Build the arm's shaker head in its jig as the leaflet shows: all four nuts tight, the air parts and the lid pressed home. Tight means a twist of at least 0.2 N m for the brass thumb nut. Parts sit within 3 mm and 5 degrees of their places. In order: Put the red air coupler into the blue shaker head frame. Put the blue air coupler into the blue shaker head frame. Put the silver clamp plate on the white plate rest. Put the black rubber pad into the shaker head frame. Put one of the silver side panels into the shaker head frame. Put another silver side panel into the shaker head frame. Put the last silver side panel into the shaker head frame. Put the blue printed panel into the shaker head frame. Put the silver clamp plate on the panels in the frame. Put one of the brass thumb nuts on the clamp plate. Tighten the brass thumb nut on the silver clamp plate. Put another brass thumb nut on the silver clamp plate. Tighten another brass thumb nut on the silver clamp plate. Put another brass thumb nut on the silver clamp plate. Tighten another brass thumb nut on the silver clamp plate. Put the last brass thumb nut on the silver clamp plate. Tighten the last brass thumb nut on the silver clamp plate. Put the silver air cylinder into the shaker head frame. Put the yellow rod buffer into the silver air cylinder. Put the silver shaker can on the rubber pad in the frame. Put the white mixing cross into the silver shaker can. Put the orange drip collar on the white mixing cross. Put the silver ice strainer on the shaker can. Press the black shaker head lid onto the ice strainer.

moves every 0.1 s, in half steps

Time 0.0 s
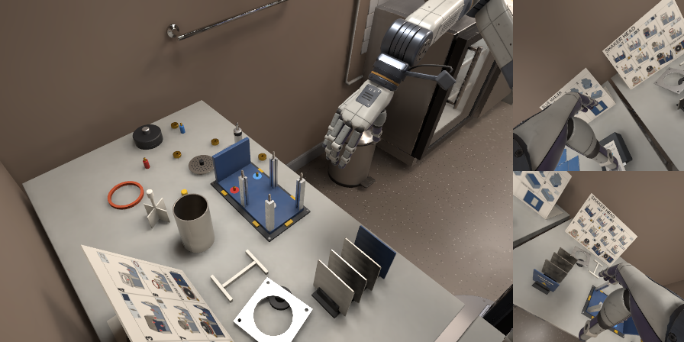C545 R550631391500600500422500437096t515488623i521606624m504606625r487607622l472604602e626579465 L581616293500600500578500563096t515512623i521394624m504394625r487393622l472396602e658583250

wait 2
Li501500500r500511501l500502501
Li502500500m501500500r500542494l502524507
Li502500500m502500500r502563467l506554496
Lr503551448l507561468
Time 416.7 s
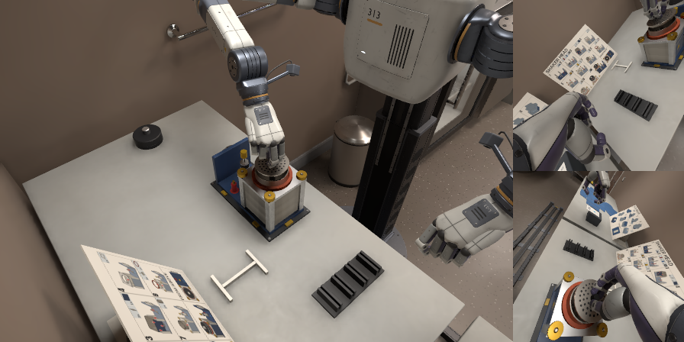C545 R504650405500600500532500405006t515535624i524556625m506555626r490543556l478542551e465579501 L579645337500600500597500524020t517477606i517428608m506456574r490460566l478461559e682592360

R500504500
R500502500
Rt500507498
hold
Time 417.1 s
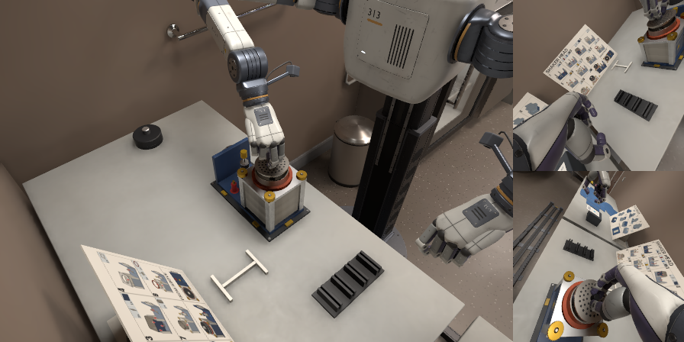C545 R504650405500600500532500405006t515534624i524556625m507555626r490543556l478542551e465579501 L579645337500600500597500524020t517477606i517428608m506456574r490460566l478461559e682592360

hold
hold
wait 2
R500508502
R499516504
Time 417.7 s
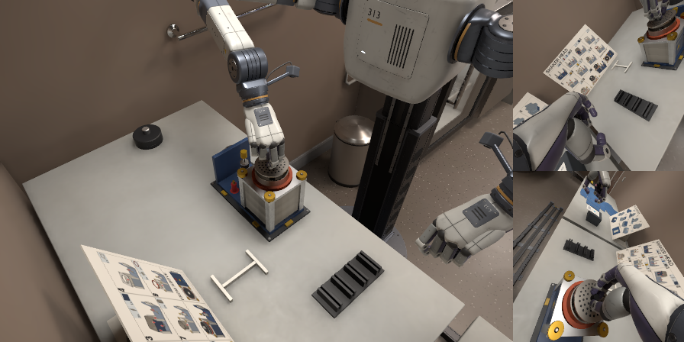C545 R504651406500600500532500405006t515534625i524556625m507555626r490543556l478542551e465579501 L579645337500600500597500524020t517477606i517428608m506456574r490460566l478461559e682592360

R501522504
R500518500
R500510500
R500504500
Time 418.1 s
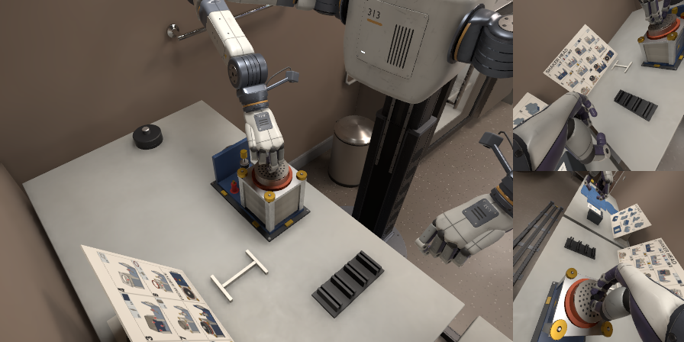C545 R504654406500600500532500405006t515534625i524556625m507555626r490543556l478542551e464581500 L579645337500600500597500524020t517477606i517428608m506456574r490460566l478461559e682592360

hold
hold
hold
Rt500504499i500498499m500498499
Rt501500500i500499500m500499500
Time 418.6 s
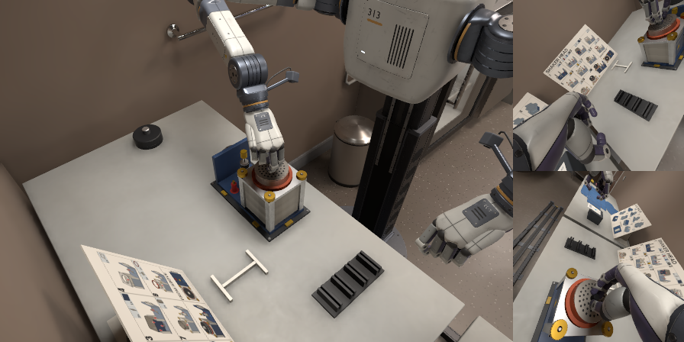C545 R504654406500600500532500405007t515534625i524556625m507555626r490543556l478542551e464581500 L579645337500600500597500524020t517477606i517428608m506456574r490460566l478461559e682592360

Rt500498500i500502500m500502500
Rt500496500i500504500m500504500
Rt499490499i501511499m500514499r500499502l500499501
Ri500512500m500514499r500499504l500500503
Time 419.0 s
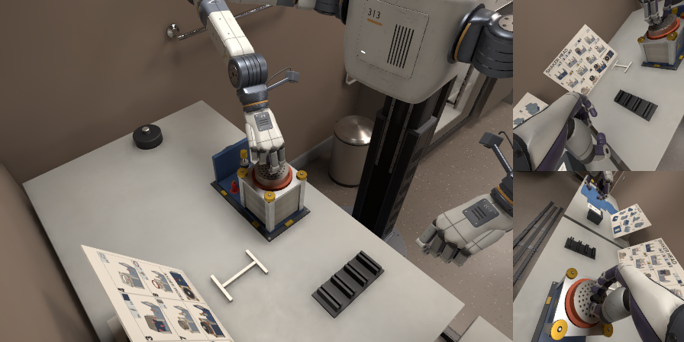C545 R504654406500600500532500405021t515527624i524563625m507564625r490542557l478541552e464581500 L579645337500600500597500524020t517477606i517428608m506456574r490460566l478461559e682592360

Rt500495500i500508500m500509500l500499504
Rm500502500r500499506
Rt500501500r500499505l501497504
Rt500501500r500499505l501498503
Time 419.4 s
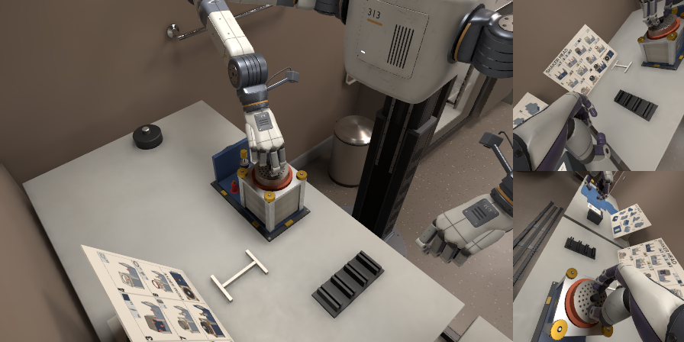C545 R504654406500600500532500405029t515524624i524569625m507569625r490541563l478540556e464581500 L579645337500600500597500524020t517477606i517428608m506456574r490460566l478461559e682592360

R500494500r500500502l501499503
R500484500r500500502
R500476500r500500501
R500474500l500500501e503480504
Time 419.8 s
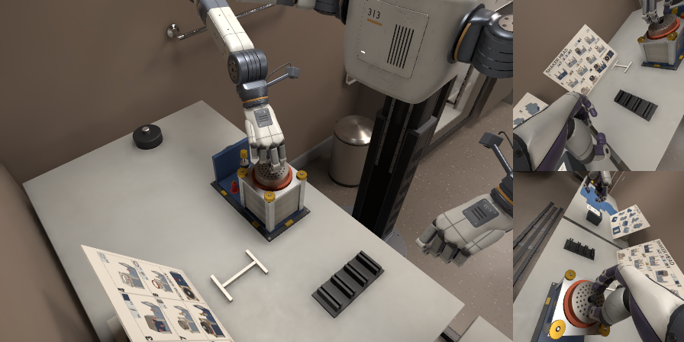C545 R504651406500600500532500405029t515525624i524568625m507569625r490540566l479539559e465580501 L579645337500600500597500524020t517477606i517428608m506456574r490460566l478461559e682592360

R500480500
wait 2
R500500500
hold
R500498500t500494500i500506500m500506500
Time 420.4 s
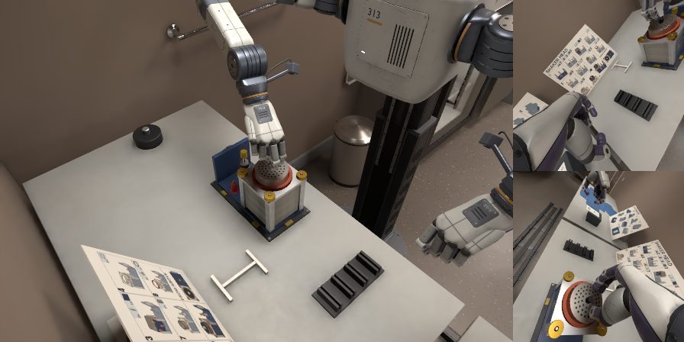C545 R504649406500600500532500405029t515525624i524568625m507569625r490540566l479539560e465578501 L579645337500600500597500524020t517477606i517428608m506456574r490460566l478461559e682592360

R493490505500504500500t500493500i500507500
R484482511500508500500
R470482524500516500500
R455484536500524500500
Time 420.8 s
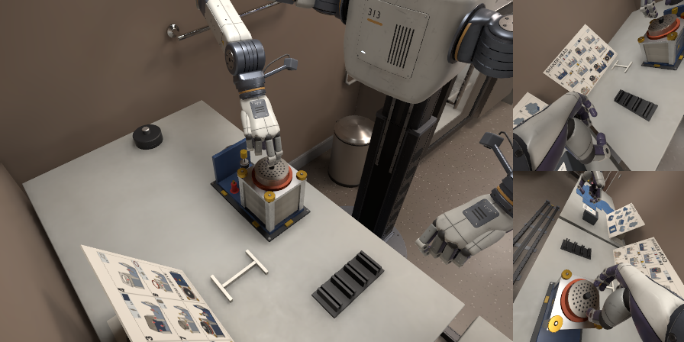C545 R501646408500600500527500404042t515518624i524575625m507575625r490540566l479539560e465577505 L579645337500600500597500524020t517477606i517428608m506456574r490460566l478461559e682592360

R436490552500534500500
R421498562500544500500e509502586
R407512573500552500500
R400522578500554500500
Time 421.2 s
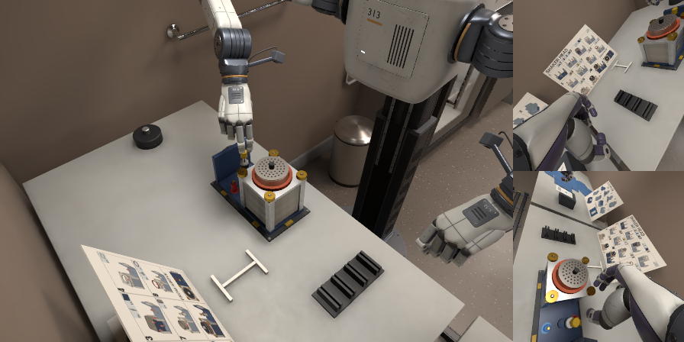C545 R486646420500600500499500400042t515518624i524575625m507575625r490540566l479539560e466578522 L579645337500600500597500524020t517477606i517428608m506456574r490460566l478461559e682592360

R394530581502556500500
R394532581500558500500e524528581
R394534581500558502500e525524575
R395532583500558502500
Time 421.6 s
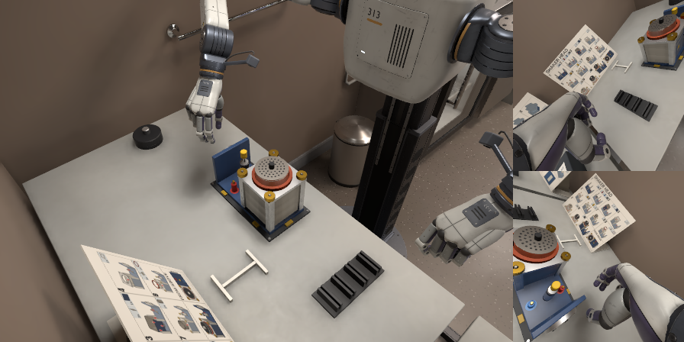C545 R465652436500600499460500409042t515518624i524575625m507575625r490540566l479539560e471584540 L578645337500600500597500524020t517477606i517428608m506456574r490460566l478461559e682592360

R395532583502558502500
R396534581502558500500
R394532581500558500500
R394532581500558502500
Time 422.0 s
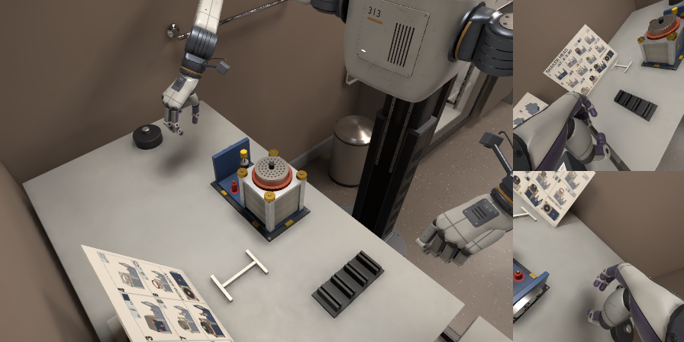C545 R444659453501600500427500432042t515518624i524575625m507575625r490540566l479539560e476589549 L579645337500600500597500524020t517477606i517428608m506456574r490460566l478461559e682591360

R394532581500558502500
R394532581500558502500e503502504 Le500502500
R396532581500556500500
R397534576500554500500
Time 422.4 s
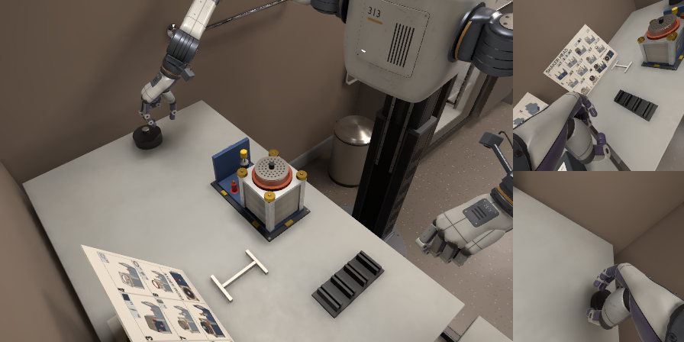C545 R422665470500600499406500466042t515518624i524575625m507575625r490540566l479539560e477590551 L579645337500600500597500524020t517477606i517428608m506456574r490460566l478461559e682592360

R408540569502550502500
R425544558502542502500
R443544544500532502500
R459542531500522502500
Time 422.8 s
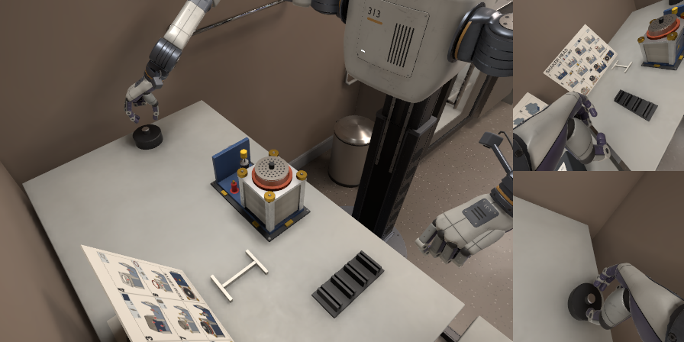C545 R408673481501600500400501494042t515518624i524575625m507575625r490540566l479539560e474592547 L579645337500600500597500524020t517477606i517428608m506456574r490460566l478461559e682592360

R476536516500512502500e486504478
R491530506500506500500
R498516500
R502510500
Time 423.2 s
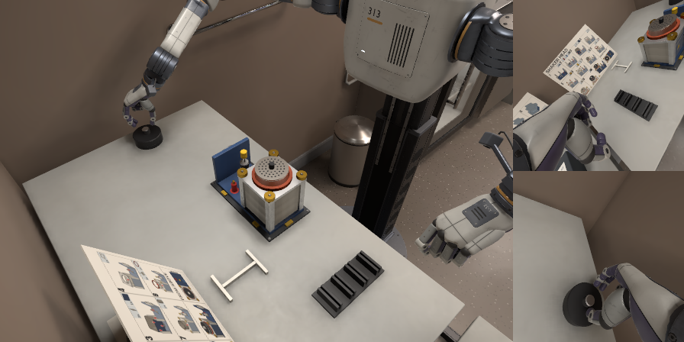C545 R403680484500600499400500502042t515518624i524575625m507575625r490540566l479539560e473593544 L579645337500600500597500524020t517477606i517428608m506456574r490460566l478461559e682592360

hold
hold
hold
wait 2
R498510502
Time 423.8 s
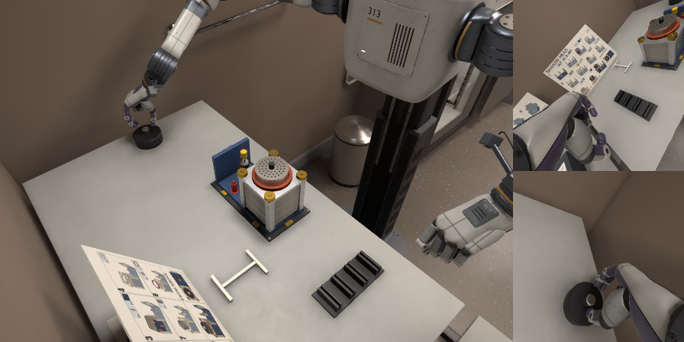C545 R404680484500600499400500502042t515518624i524575625m507575625r490540566l479539560e473593544 L579645337500600500597500524020t517477606i517428608m506456574r490460566l478461559e682592360

R498522502502500500500
R498530502
R500530500
R500524500
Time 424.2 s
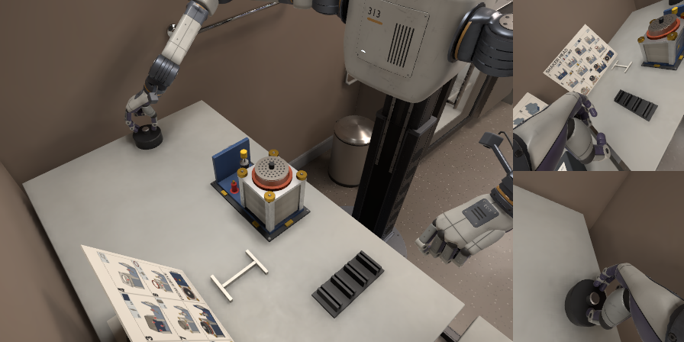C545 R403685485500600500400500502042t515518624i524575625m507575625r490540566l479539560e472595542 L579645337500600500597500524020t517477606i517428608m506456574r490460566l478461559e682592360

R502518500
R500508500
hold
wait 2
Rt500506500i500496500m500495500
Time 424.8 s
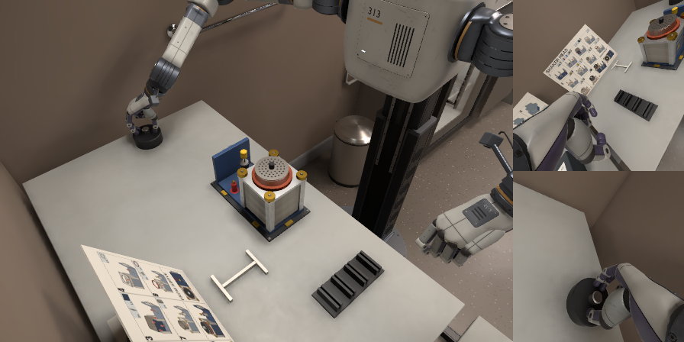C545 R403688484500600500400500502042t515518624i524575625m507575625r490540566l479539560e471596541 L579645337500600500597500524020t517477606i517428608m506456574r490460566l478461559e682592360

hold
Ri500496500m500495500
Rt500504500i500496500m500495500
Rt500504500i500496500m500495500
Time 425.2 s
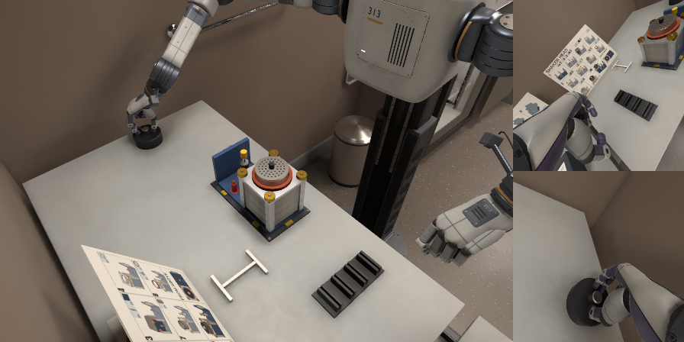C545 R403688485500600500400500502029t515525624i524570625m507568625r490540566l479539560e471596541 L579645337500600500597500524020t517477606i517428608m506456574r490460566l478461559e682592360

Rt500504500i500496500m500495500
Rt500504500i500496500m500495500
Rt500504500i500496500m500495500
Rt500504500i500496500m500495500
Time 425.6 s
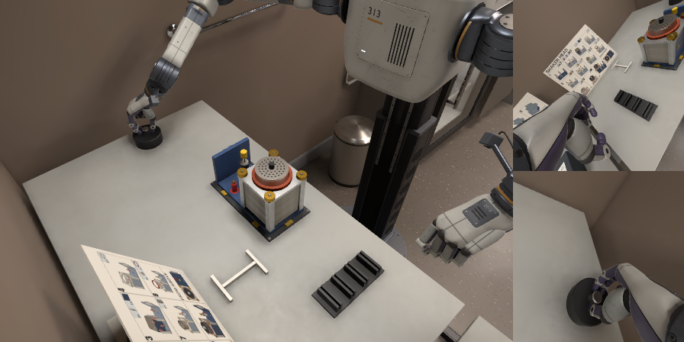C545 R403688485500600500400500502021t515528625i524565625m507563626r490540566l479539560e471596541 L579645337500600500597500524020t517477606i517428608m506456574r490460566l478461559e682592360

Rt500499500i500496500m499500500
R500502500i500496500
Ri500495500m500500499
Rt500504499i499500500m500497499
Rt501509498i499498499m500495498r500500499l500500499
Rt501513497i499497498m500494498r500500497l501500497
Rt501511497i499496498
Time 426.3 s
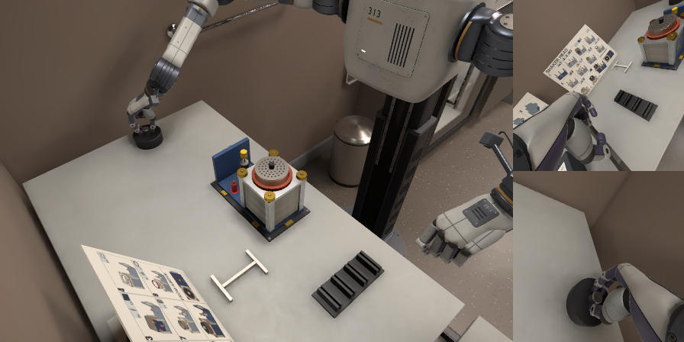C545 R403688485500600500400500502018t515529624i524562625m506562625r490540565l479539558e471596541 L579645337500600500597500524020t517477606i517428608m506456574r490460566l478461559e682592360

R500494500t501508498m500496499r500500497l501501497
R498482500i499496499r500500497l501500497
R498470498t500507498r500500497
R500466498r500500497l500500498
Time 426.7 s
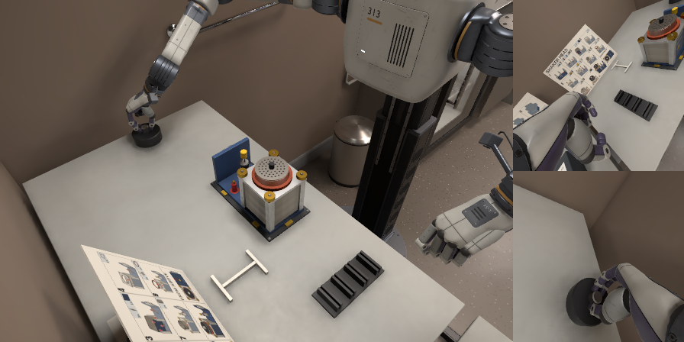C545 R403685485500600500400500502018t515529624i524562625m506562625r490540561l480539555e472595542 L578645337500600500597500524020t517477606i517428608m506456574r490460566l478461559e682592360

R502474500
R502486502t500510498m500495498r500501497l500501498
R500496500t500511498i499495499m500494498
Rt500512497m500494497
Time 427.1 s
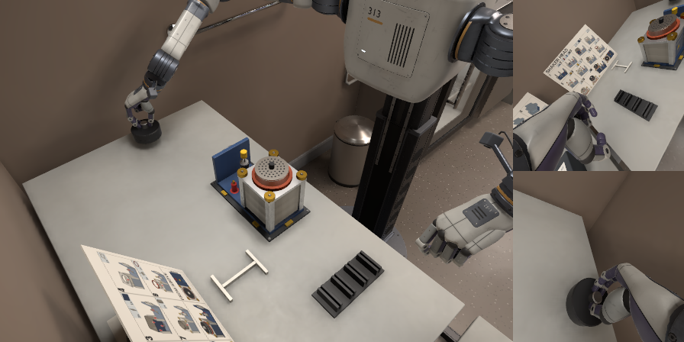C545 R403681485500600500400500502017t515529624i524562625m506562625r491541558l479540552e472594543 L579645337500600500597500524020t517477606i517428608m506456574r490460566l478461559e682592360

Rr499501498l500501499
hold
hold
R506486497500498500500
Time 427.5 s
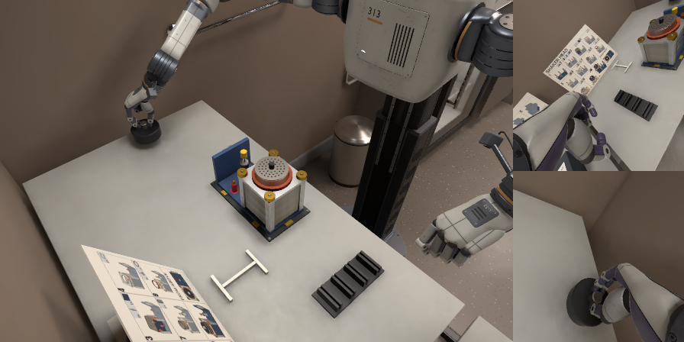C545 R403681484500600500400500502017t515530624i523562625m507562625r490542557l479541551e472594543 L579645337500600500597500524020t517477606i517428608m506456574r490460566l478461559e682592360

R511472492500496500500t501511497r500502499l500501499
R523460480500492500500
R539454469500488500500
R559446455500484500500
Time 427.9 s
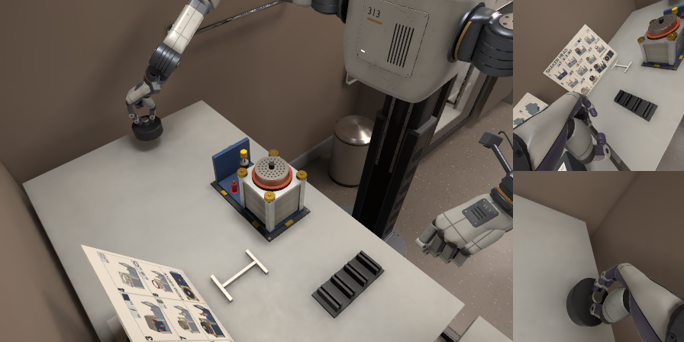C545 R408675481500600500400500497017t515530624i523562625m507562625r490543556l478542551e474593546 L578645337500600500597500524020t517477606i517428608m506456574r490460566l478461559e682592360

R573442443500480500500
R588446432500474500500
R597454425500470500500e500486498 Le500502500
R602456420500470500500
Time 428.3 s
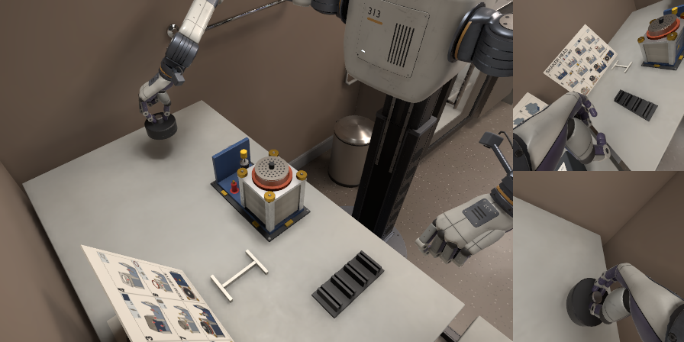C545 R424664468499600500402499480017t515530624i523562625m507562625r490543556l478542551e475591549 L579645337500600500597500524020t517477606i517428608m506456574r490460566l478461559e682592360

R603456417502470500500
R602458420502470500500
R602460420500468500500e483482460
R602460422500468498500e480476455 Le500502502
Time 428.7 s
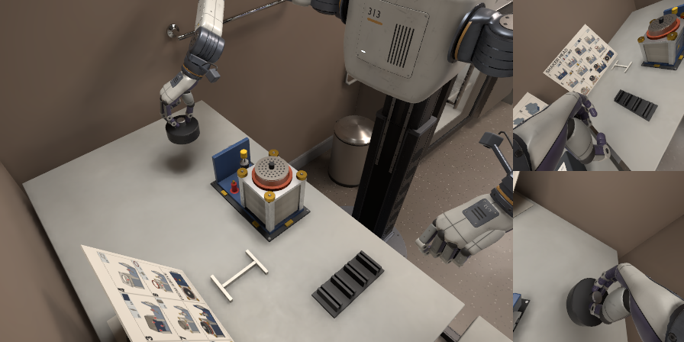C545 R445656452498600501408499460017t515530624i523562625m507562625r490543556l478542551e472588543 L579645337500600500597500524020t517477606i517428608m506456574r490460566l478461559e682592360

R604458421500470498500e478472445
R602456422500470500500
R604460419502470500500
R602456420502470500500
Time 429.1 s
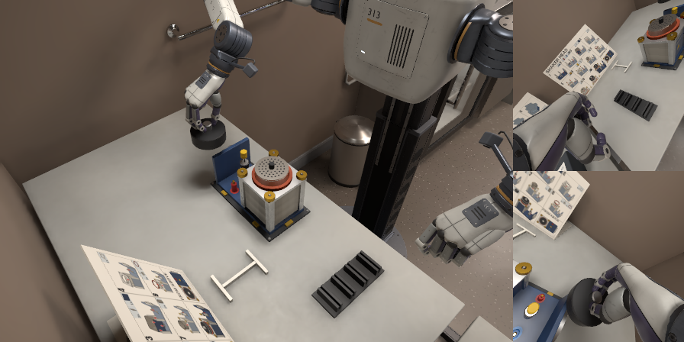C545 R466647436498600501419499441017t515530624i523562625m507562625r490543556l478542551e468582530 L579645337500600500597500524020t517477606i517428608m506456574r490460566l478461559e682592360

R602458420500470500500e484466409
R602458420500468500500e490460406
R600460422500470500500e496460403
R595470427500472498500e502468404
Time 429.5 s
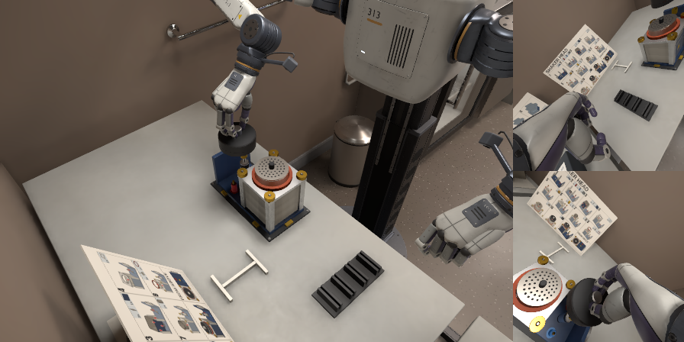C545 R486639420497600501433499425017t515530624i523562625m507562625r490543556l478542551e466575511 L579645337500600500597500524020t517477606i517428608m506456574r490460566l478461559e682592360

R586482434500474498500e507480410
R572494445500478500500e507488424
R555504456500484500500e506498438
R538514471500488500500t499511497i500495498e505502457
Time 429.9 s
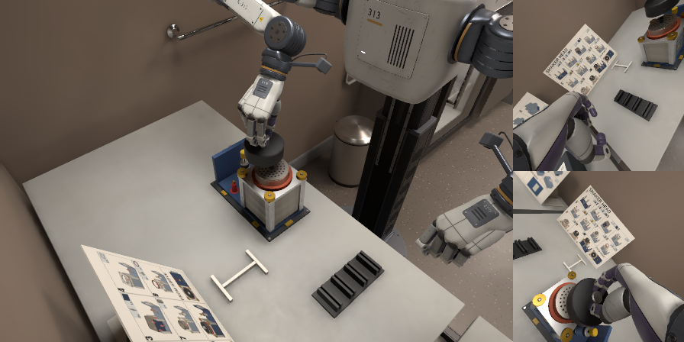C545 R501637408497600501446499416017t515530624i523562625m507562625r490543556l478542551e467572494 L579646337500600500597500524020t517477606i517428608m506456574r490460566l478461559e682592360

R523520482
R509518492498496500500
R504512497
R500506500
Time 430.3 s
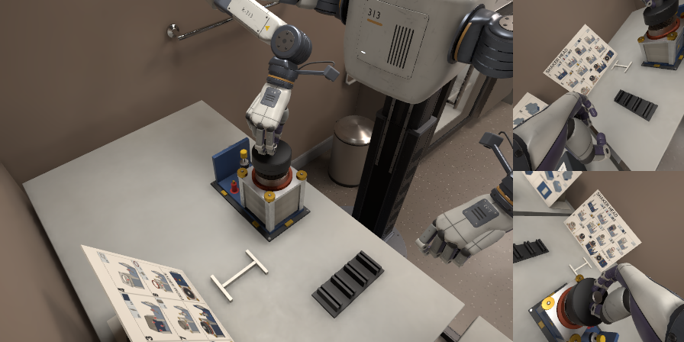C545 R504640405497600500449499414017t514530624i524561625m507562625r490543556l478542551e467574490 L579645337500600500597500524020t517477606i517428608m506456574r490460566l478461559e682592360

R500504502
R500502500
Rt501511497i499496499m499493497
R500500500
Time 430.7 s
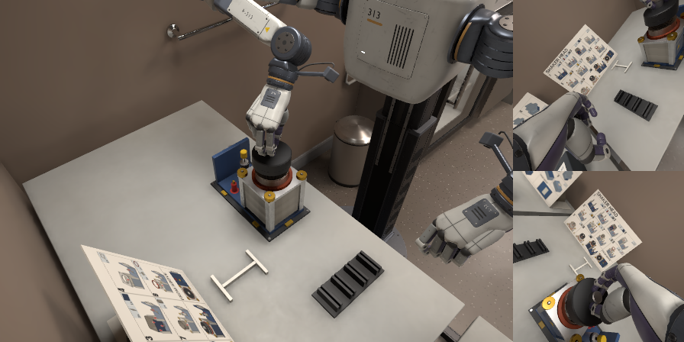C545 R505641405497600500449499414017t514530624i524561625m507562625r490543556l478542551e467574490 L579645337500600500597500524020t517477606i517428608m506456574r490460566l478461559e682592360

hold
hold
hold
hold
R500512502500500498500
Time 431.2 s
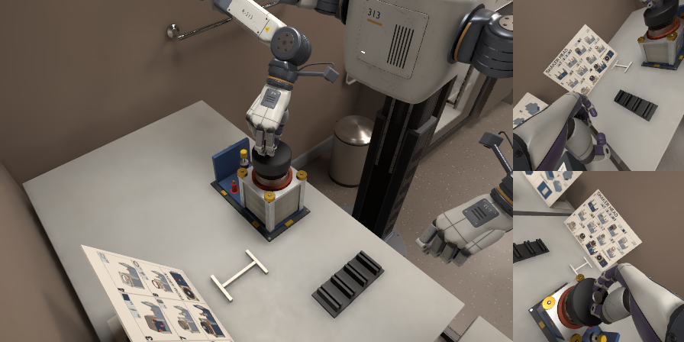C545 R505641406497600500449499414017t514530624i524562625m506562625r490543556l478542551e467574490 L579645337500600500597500524020t517477606i517428608m506456574r490460566l478461559e682592360

R500524502501500496500
R500530502
R498526500
R500522500
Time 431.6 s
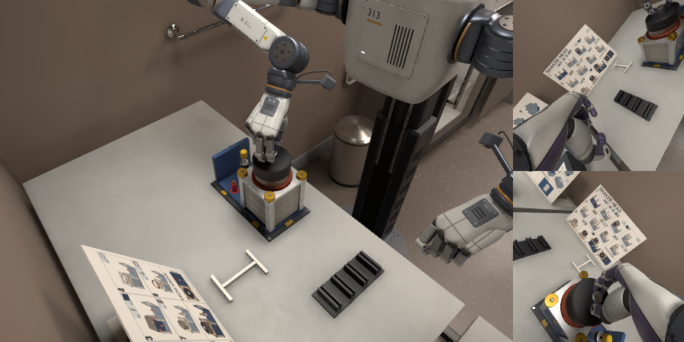C545 R504647406499600501449500414017t514530624i524562625m506562625r490543556l478542551e466578490 L578645337500600500597500524020t517477606i517428608m506456574r490460566l478461559e682592360

R500518500
hold
hold
hold
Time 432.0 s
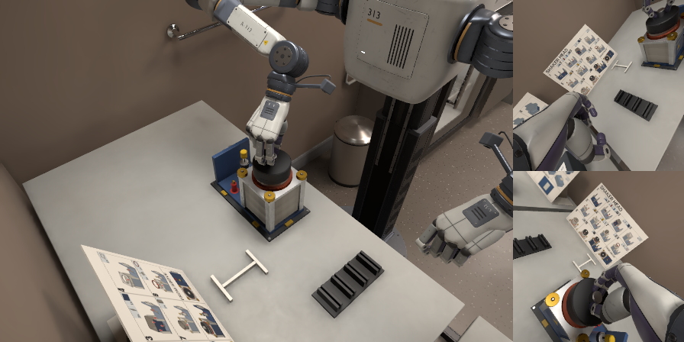C545 R505649406499600501449500414017t514530624i524562625m506562625r490543556l478542551e466579490 L579645337500600500597500524020t517477606i517428608m506456574r490460566l478461559e682592360

R500508500t502513496i499495498m500492497
R500516500t503518494i499492498m500490496
R500520500t503519494
R500526502m499490496e499510496
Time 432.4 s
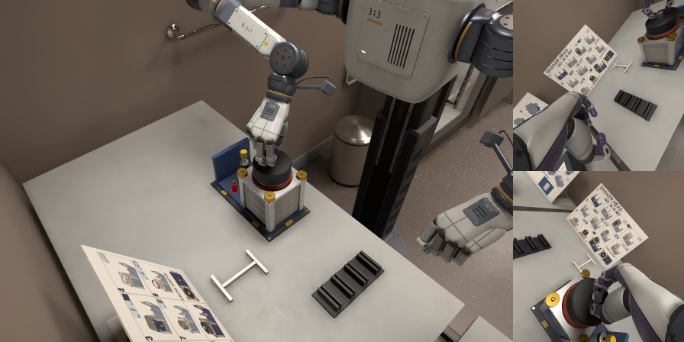C545 R505650406499600500449499414016t515530624i525561625m506561625r490543556l478542551e466580490 L579645338500600500597500524020t517477606i517428608m506456574r490460566l478461559e682592360

R500526502e499508496
R500524502t502520494i498492497
R498518500
R498510500
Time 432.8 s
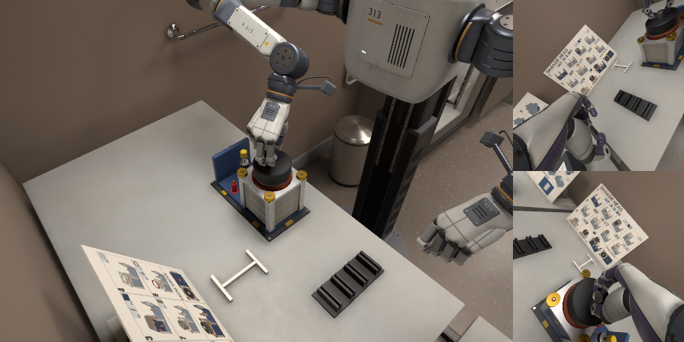C545 R505650406499600500449500414016t514531624i524561625m505561625r490543556l478542551e466580489 L579645338500600500597500524020t517477606i517428608m506456574r490460566l478461559e682592360

R498502500
R500496502
R500494502
hold
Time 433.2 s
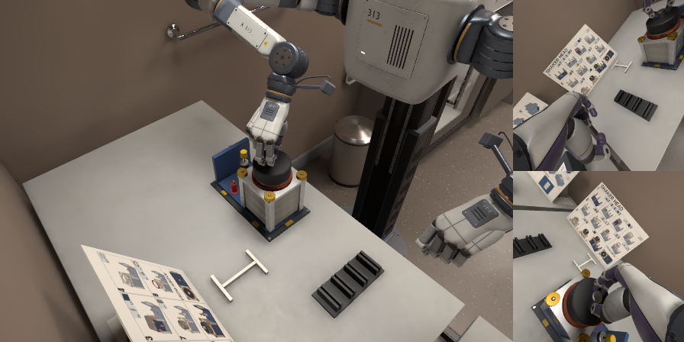C545 R505649406499600501449501414016t515531624i524562625m505561625r490543556l478542551e466579490 L578645337500600500597500524020t517477606i517428608m506456574r490460566l478461559e682593360

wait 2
R500498500t502517494m500491496
R500500498t501508498i499496499m500496499
R500500500t500499500i500501500m500501500
R500498500t500498500i500503500m500503500
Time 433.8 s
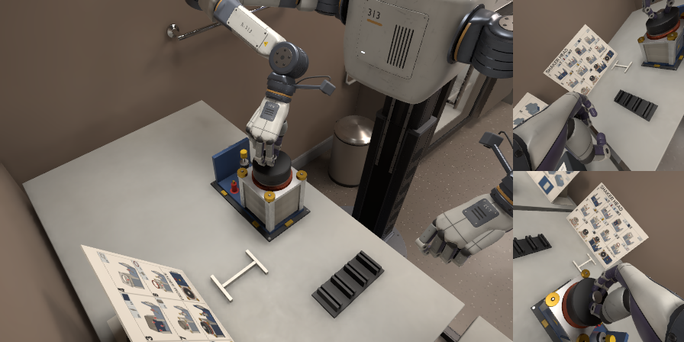C545 R504649406499600501449500414017t515530624i524562625m505562625r490543556l478542551e466579490 L579645337500600500597500524020t517477606i517428608m506456574r490460566l478461559e682593360

R500488500t500496500i500505500m500505500
R500476500t500489500i500512500m500512500r500499502l500499501
R500472500t500489500i500509500m501510500r500498506l501498505
R502474502t500493500r500498504l500498504
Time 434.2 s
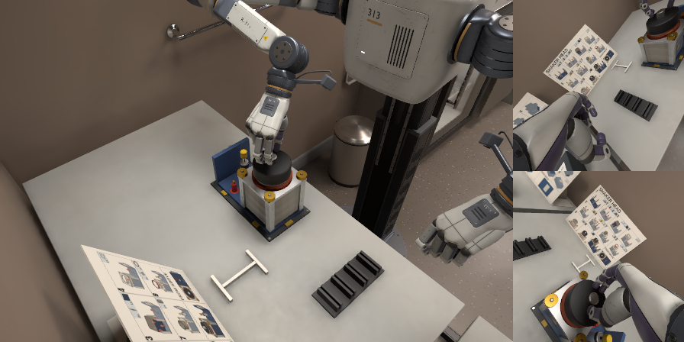C545 R505646406499600501449500414037t515520625i524573625m505572625r490542558l478541552e466578490 L579645337500600500597500524020t517477606i517428608m506456574r490460566l478461559e682593360

R500482500t500499500r500497504l501498506
Rr500498504
Rl501500504
Rl500500502
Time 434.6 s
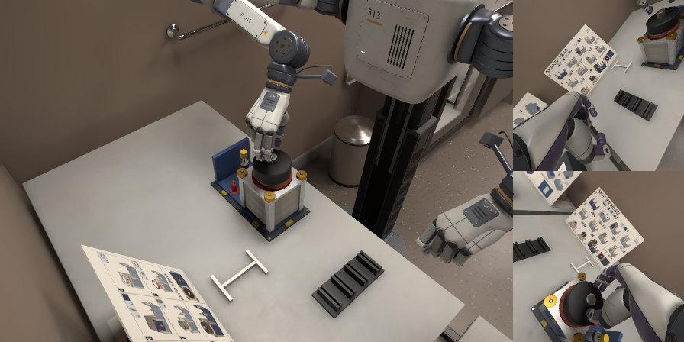C545 R505643406499600501449500414040t515519624i524574625m506574625r490539564l479539558e466576491 L579645337500600500597500524020t517477606i517428608m506456574r490460566l478461559e682593360

Rr500500502
R499498504e499492506
R494492511r500501501e499488516
R484482523r500501501
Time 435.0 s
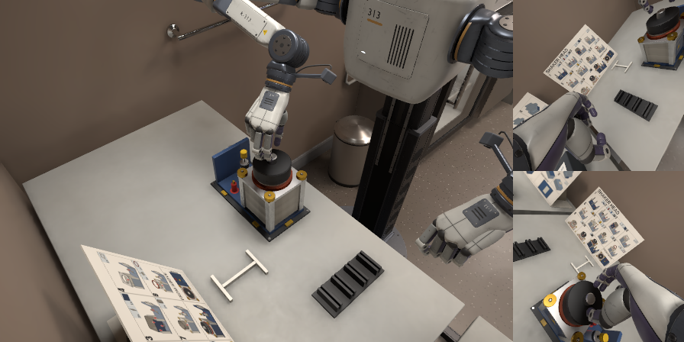C545 R504643407499600501449500414040t515519624i524574625m506574625r490540565l478539559e466575492 L579645337500600500597500524020t517477606i517428608m506456574r490460566l478461559e682592360

R472476537
R462470553
R451466567
R445464579500500498500e507498623
